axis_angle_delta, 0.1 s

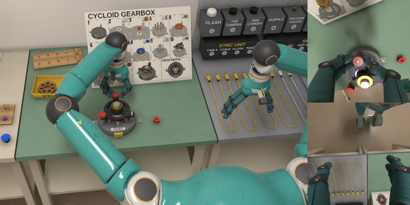R 346 -136 205, 0 0 -100, 0 100 0, 126, tips 0 -75 146, 12 74 147, -12 74 147. L 578 274 92, 2 4 -100, -33 -94 -4, 25, tips 0 22 145, 12 -21 147, -12 -20 147. Base. Camera -420 301 1081, 68 -12 -72, -13 -99 4

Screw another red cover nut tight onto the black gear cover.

right position: 0.0 0.0 0.0
left position: 0.1 0.0 0.0; rotation: 0.00 0.00 1.00 29.0; gripper: 2.6; thumb: 0.0 0.0 0.0; index: 0.0 0.0 0.0; middle: 0.0 0.0 0.0
base: 0.0 0.0 0.0
